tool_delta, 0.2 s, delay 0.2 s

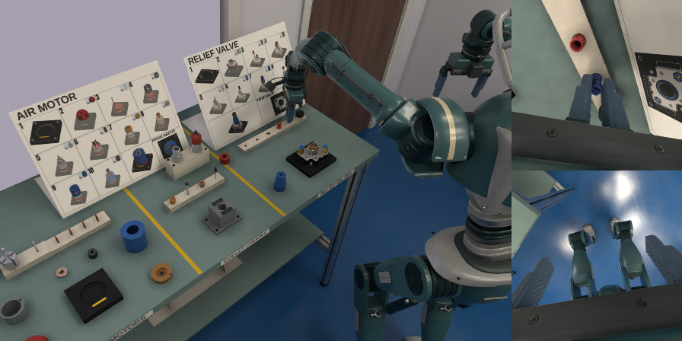R 622 678 1052, 0 100 0, 99 0 11, 110. L 162 880 1179, 0 100 0, -12 0 99, 13. Base. Camera 920, 4 70 72, 100 -5 0

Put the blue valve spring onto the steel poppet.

R500500500 L496485461500500500497 B500500500
